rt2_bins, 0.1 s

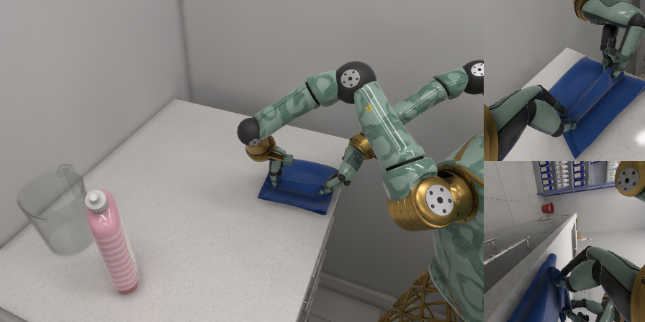R 307 204 38, 30 57 -76, -75 64 19, 0, tips 12 34 105, 13 47 106, 6 38 53. L 377 291 37, -17 -1 -99, -69 71 11, 0, tips 13 -27 105, 14 -41 105, 6 -38 53. Camera -196 599 632, 72 -27 -64, -36 -93 -1

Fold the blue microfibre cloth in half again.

0 128 128 128 128 128 128 255 128 128 128 128 128 128 128 128 128 128 128 128 128 128 128 255 128 128 128 128 128 128 128 128 128
